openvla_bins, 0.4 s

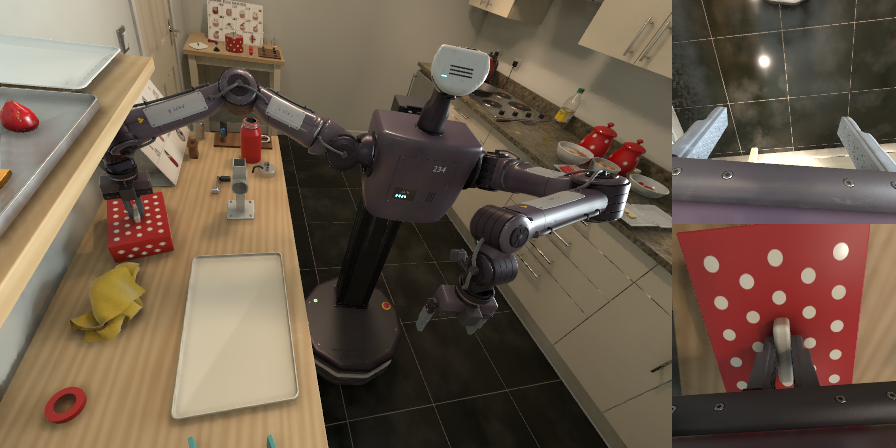R -568 -32 894, -16 73 66, 88 -20 44, 13. L 249 231 711, -17 73 66, 99 11 13, 110. Base. Camera 739, 17 -73 -66

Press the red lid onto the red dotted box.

129 130 130 127 128 128 80 128 128 128 128 128 128 255 128 128 128
